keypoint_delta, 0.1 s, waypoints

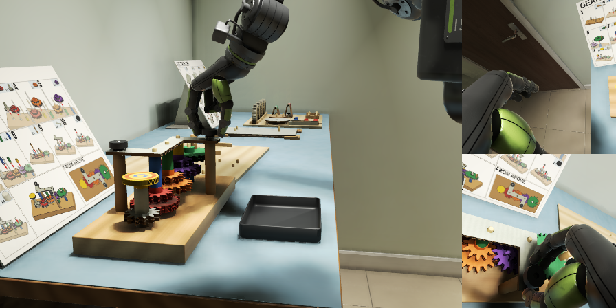R -38 135 879, 0 100 0, -82 0 57, 32, tips 15 23 124, 24 70 126, 7 71 126, -10 40 66, -21 39 60. L 33 -165 590, 0 100 0, 93 0 36, 96, tips 15 12 123, 21 -106 124, 4 -106 125, -13 -107 122, -28 -104 102. Base. Camera 1108, 0 20 98, 100 0 0

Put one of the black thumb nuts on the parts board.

R499500498504501500497500504t500501500m500500500r500500500l500500500 L500500499499500500499501500 B500500500
